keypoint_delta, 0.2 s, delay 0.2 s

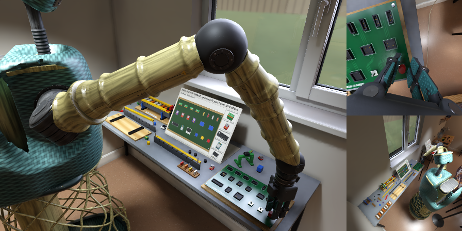R 376 725 607, 0 100 0, 24 0 -97, 26. Base. Camera 1515, 0 47 88, 100 1 0

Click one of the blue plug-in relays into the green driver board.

R500498501498500504501499495 B500500500
